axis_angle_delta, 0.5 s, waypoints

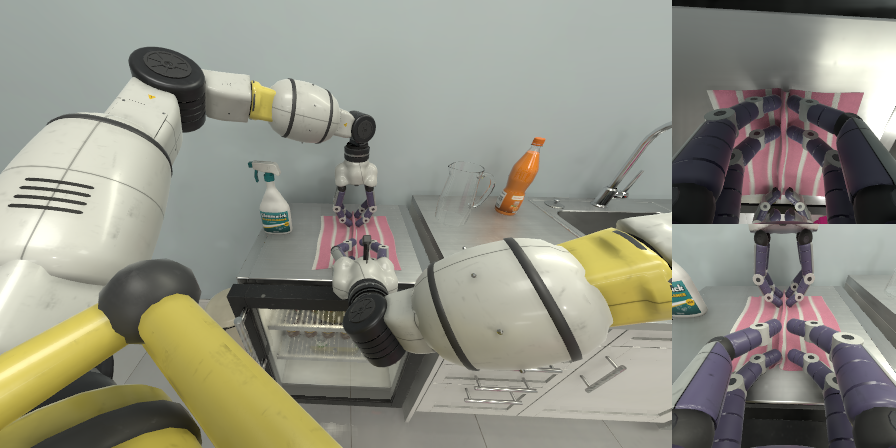R 611 315 924, 76 56 -34, 59 -81 0, 7, tips 29 -16 234, 29 17 235, -29 18 235, -29 -18 235. L 794 447 904, 0 0 -100, 59 -81 0, 7, tips 29 16 234, 29 -16 234, -29 -18 234, -29 17 234. Camera 142 52 1401, 66 49 -57, 59 -80 0

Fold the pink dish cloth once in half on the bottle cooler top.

right position: 0.0 0.0 -0.3; rotation: -0.65 0.74 0.16 0.2; gripper: 0.0; thumb: 0.0 1.0 0.0; index: 0.0 -1.0 0.0; middle: 0.0 -0.8 0.0; ring: 0.0 0.9 0.0
left position: -0.1 0.1 -0.4; rotation: 0.64 0.43 -0.63 0.1; gripper: 0.0; thumb: 0.0 -0.9 0.1; index: 0.0 0.9 0.1; middle: 0.0 0.8 0.1; ring: 0.0 -0.8 0.1
